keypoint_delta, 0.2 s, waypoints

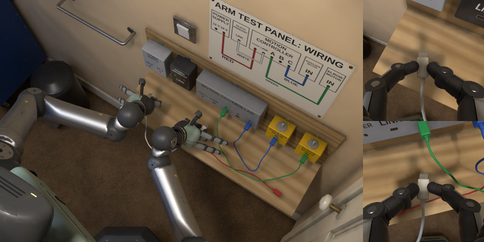R 11 1247 541, 49 75 45, 71 -4 -70, 9, tips 0 -15 143, 23 104 128, 0 12 145, -23 99 133. L -180 1247 667, 13 75 65, 97 4 -25, 9, tips 0 13 143, 23 -103 128, 0 -14 145, -23 -103 128. Base. Camera 1395, -4 91 42, 100 5 0

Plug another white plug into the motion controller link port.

R507497522497498504486498520t500524487i500500500m500463476r500501499 L527498509515496495534497497t500476487i500500500m500537477r500500500 B500500500
